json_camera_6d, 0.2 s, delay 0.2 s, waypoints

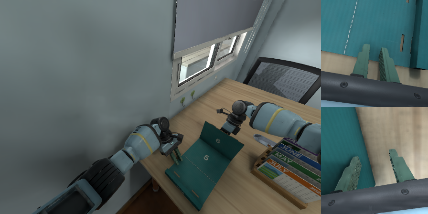R 324 178 657, -30 83 47, 67 -17 72, 50. L 89 268 602, 45 88 15, -73 45 -51, 18. Head -3 41. Camera 616, 0 -75 -66
{"right": {"position": [0.324, 0.178, 0.657], "rotation": [-0.676, -0.532, 0.509, 0.675, -0.169, 0.718], "gripper": 0.050}, "left": {"position": [0.089, 0.268, 0.602], "rotation": [0.517, -0.123, -0.847, -0.730, 0.454, -0.511], "gripper": 0.018}, "head": [-0.052, 0.720]}

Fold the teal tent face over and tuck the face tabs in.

{"right": {"position": [0.311, 0.161, 0.627], "rotation": [-0.676, -0.528, 0.514, 0.678, -0.173, 0.715], "gripper": 0.050}, "left": {"position": [0.088, 0.281, 0.610], "rotation": [0.530, -0.120, -0.839, -0.721, 0.457, -0.521], "gripper": 0.018}, "head": [-0.050, 0.719]}
